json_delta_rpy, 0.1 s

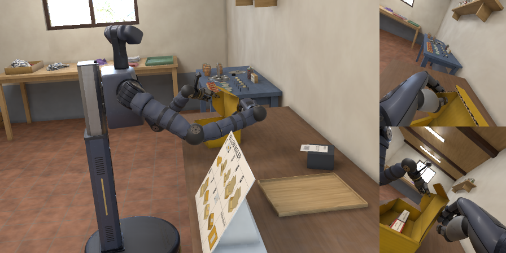R 613 -139 964, 4 74 -68, 4 68 74, 4, tips 15 37 124, 21 56 125, 4 56 125, -12 56 122, -28 59 110. L 576 172 988, 91 -5 -42, -6 -100 -1, 0, tips 13 -42 124, 18 -53 125, 4 -54 125, -10 -40 59, -21 -39 54. Base. Camera -20 -1927 1517, 19 93 -31, 97 -22 -6

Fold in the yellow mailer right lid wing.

{"right": {"position": {"x": -5.4, "y": 2.0, "z": 0.1}, "rotation": {"roll": 0.0, "pitch": 0.0, "yaw": -1.1}, "grip": 0.03}, "left": {"position": {"x": 0.0, "y": -0.6, "z": 0.7}}}
